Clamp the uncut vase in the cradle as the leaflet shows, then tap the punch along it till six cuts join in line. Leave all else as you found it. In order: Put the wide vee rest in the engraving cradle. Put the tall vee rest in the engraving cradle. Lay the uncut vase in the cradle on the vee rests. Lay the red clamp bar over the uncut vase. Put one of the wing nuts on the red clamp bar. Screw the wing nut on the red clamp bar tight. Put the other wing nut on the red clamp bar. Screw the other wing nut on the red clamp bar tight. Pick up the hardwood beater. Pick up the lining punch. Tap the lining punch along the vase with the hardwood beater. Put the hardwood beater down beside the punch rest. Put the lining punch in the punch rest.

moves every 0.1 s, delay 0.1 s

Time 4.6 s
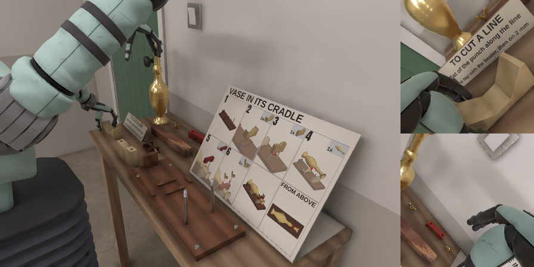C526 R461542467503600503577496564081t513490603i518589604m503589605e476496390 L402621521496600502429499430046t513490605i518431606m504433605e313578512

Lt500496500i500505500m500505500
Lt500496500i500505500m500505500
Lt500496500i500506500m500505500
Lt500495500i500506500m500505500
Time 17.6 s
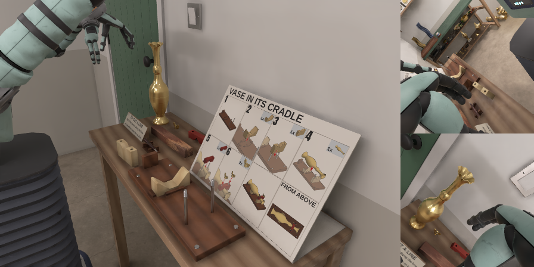C526 R432542504503600502583496556081t513490603i518589604m503589605e440496424 L402552525503600503453499588055t513495605i518428605m503427605e345550572

hold
L498499502
hold
hold
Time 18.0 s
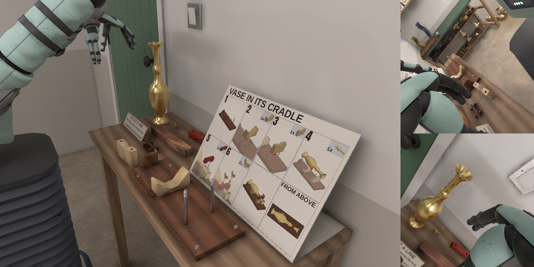C526 R433542502503600502583496556081t513490603i518589604m503589605e440496425 L403552524503600503453498588055t513495605i518428605m503427605e344550572

hold
hold
R501499496500504500500t500503501i500497501m500496500
R500499495500509500500t500509501i500491501m500491500
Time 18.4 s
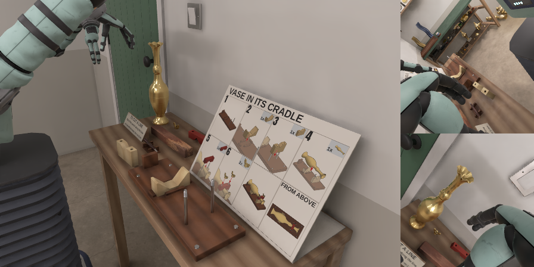C526 R433542503503600502583496556081t513490603i518589604m503589605e440496425 L403552524503600503453499588055t513495605i518428605m503427605e344550572

R500499493500515500500t500512501i500489501m500488500
R502499491500521500500t500512500i500488500m500488500
R503499488500527500500t500511500i500490500m500488500
R503501486500531500500t500511500i500489500m500489500
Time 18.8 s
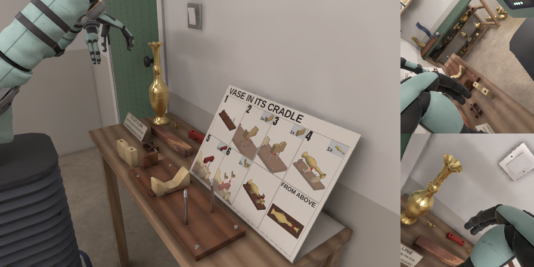C526 R433542499503600502593496536064t513501605i518577606m503578605e437493426 L403552524503600503453499588055t513495605i518428605m503427605e344550572

R502506485500532499500i500495500m500497500
R501511485500533499500t500502500i500499500m500499500
R501516485500533500500t500500499i500499500m500499500
R502520485500532500500t501511498i500491499m500494499
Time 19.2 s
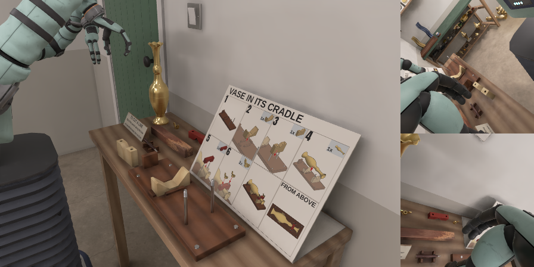C526 R431545493504600500599496487047t513511605i518569606m503570605e431491431 L403552524503600503453498588055t513495605i518428605m503427605e344550572

R503522485500532500500t500501500i500498500m500498500
R503523484499533500500t500508500i500495500m500497500e508517514
R503523485499532500500t499496501i500503500m500500501
R502523486500532500500
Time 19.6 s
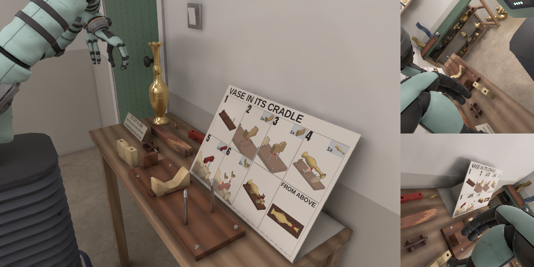C526 R430555488504600498580496440039t513515604i518565605m503567605e433496436 L403552524503600503453498588055t513495605i518428605m503427605e344550572

R502523485500533500500
R503522485500532500500t500498500
R503522485500532500500
R503522484500532500500
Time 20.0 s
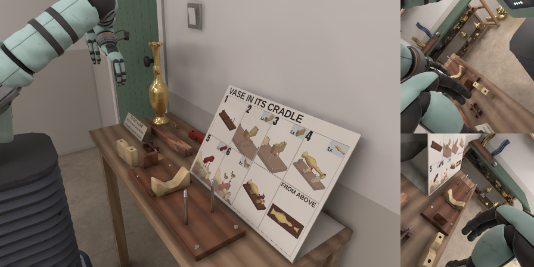C526 R430566484502600497542496409042t512512605i518567605m503566606e439505439 L403552524503600503453499588055t513495605i518428605m503427605e344550572

R503523485500532501500
R503525486500532501500e525540489 Le501502500
R503528486500533500500e526547486
R503532486500533500500
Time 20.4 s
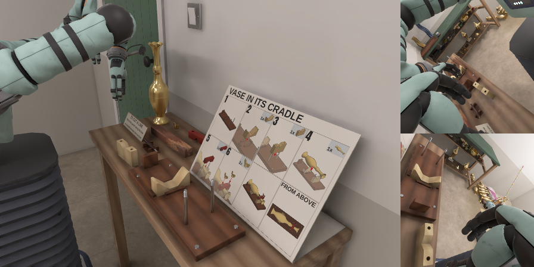C526 R431577481500600496493496400042t512512605i518567605m503566606e450520435 L403552524503600503453499588055t513495605i518428605m503427605e344551572

R501538485500532500500
R500542485500532500500
R501540487500529500500
R502534489500524500500
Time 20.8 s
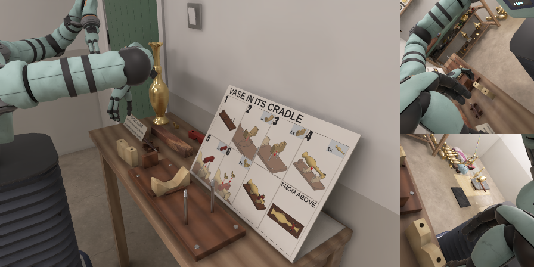C526 R432594477498600496445496416042t512512605i518567605m503566606e459543425 L403552524503600503453499588055t513495605i518428605m503427605e344551572

R501524491500517500500
R499515494500511500500
R499506497500506500500
hold
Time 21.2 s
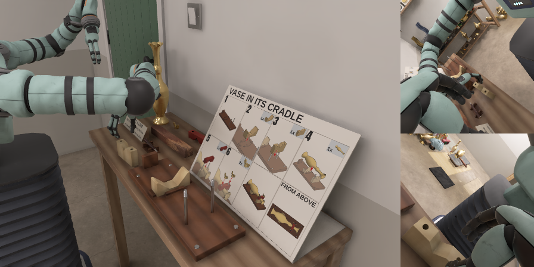C526 R434606475497600497424496435042t512512605i518567605m503566606e461557417 L403552524503600503453498588055t513495605i518428605m503427605e344551572

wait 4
R499498499
hold
hold
R499503497501499500500
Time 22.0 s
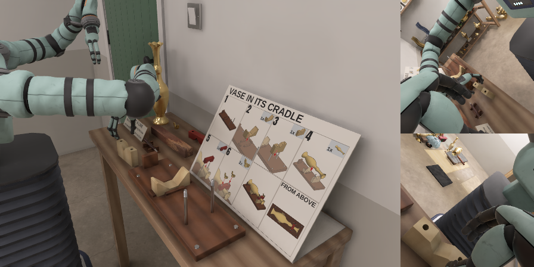C526 R434607475497600497423496436042t512512605i518567605m503566606e461557417 L403552524503600503453498588055t513495605i518428605m503427605e344551572

R499509494
R500516492
R500522492500499500500
R500523494
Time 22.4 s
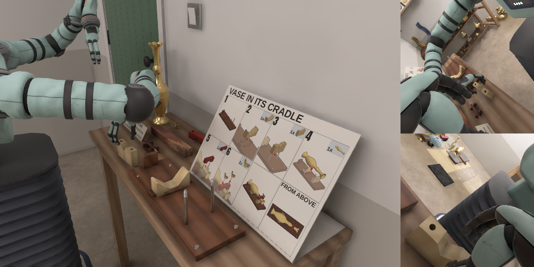C526 R434612473497600497424496435042t512512605i518567605m503566606e461560415 L403552524503600503453498588055t513495605i518428605m503427605e344551572

R499521496
R499514498
R499508499
hold
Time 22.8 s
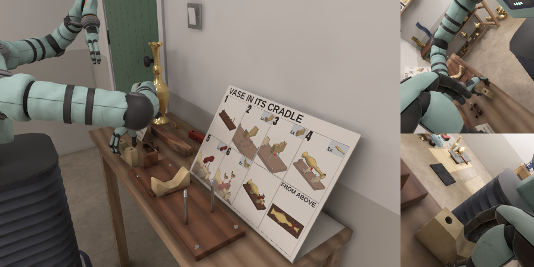C526 R434621471497600497424496435042t512512605i518567605m503566606e460565414 L403552524503600503453498588055t513495605i518428605m503427605e344551572

hold
hold
R500499499t500506500i500495500m500493499
Rt500512500i500489500m500488499
Rt500506500i500493500m500494500
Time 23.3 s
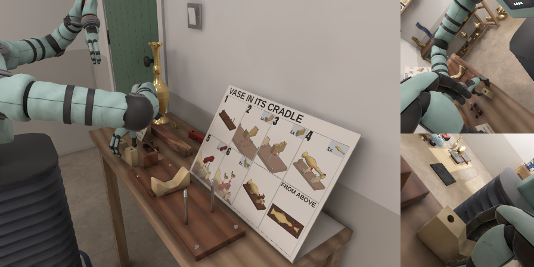C526 R434621471497600497424496435037t513514605i518565605m503563605e460565414 L403552524503600503453498588055t513495605i518428605m503427605e344551572

Rt501508498i500495499m500498499
Rt502518495i500489497m500494498
Rt503528490i499483495m500490497
Rt503526490i499483495m500490497
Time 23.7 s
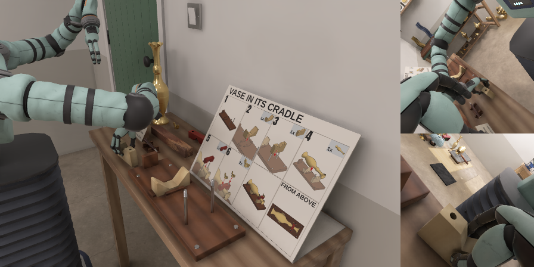C526 R434621471497600497424496435020t513524603i518556604m503557604e460565414 L403552524503600503453498588055t513495605i518428605m503427605e344551572

Ri499483494m500490497
R499496499t502525490
R499490499t502524490
R500483497500501500500t502522491i500484495m501492497e501495496
